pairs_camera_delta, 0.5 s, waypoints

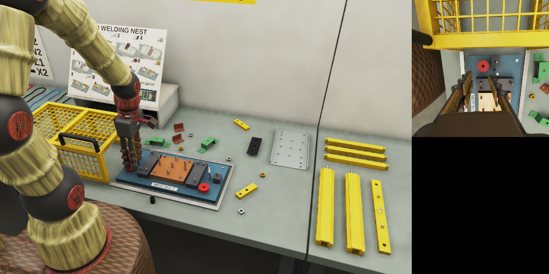R -238 76 1087, -3 82 58, 29 -55 79, 41. Camera 1603, -2 -80 -60

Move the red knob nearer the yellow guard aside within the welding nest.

position x=-12 y=-6 z=+2 rotation rx=+0.5 ry=+22.9 rz=+16.8 grip=-3
